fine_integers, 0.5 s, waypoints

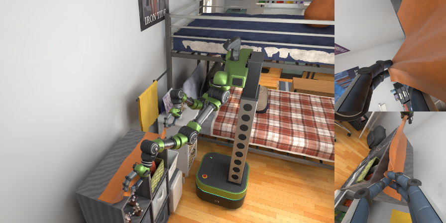R 379 470 1033, 26 81 -53, 60 29 75, 0, tips 0 -6 146, 12 1 147, -12 3 147. L 366 1036 1040, 35 88 -32, -42 -15 -89, 0, tips 0 4 146, 12 -3 147, -12 -3 147. Camera -140 1653 1985, 33 -77 -54, -93 -38 -3
37942,46996,103335,-10499,-24523,-14790,0,0,-577,14558,1152,131,14693,-1151,255,14723,36575,103579,103960,-17698,6694,-232,0,0,377,14564,1151,-322,14675,-1152,-255,14691

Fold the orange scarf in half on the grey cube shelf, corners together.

43964,47075,103152,-11724,-23675,-12511,0,0,2730,12288,1151,-2506,13025,-1152,-2520,12996,41975,103749,104135,-16061,9719,1644,0,0,-2888,12282,1152,2326,13057,-1151,2413,13049
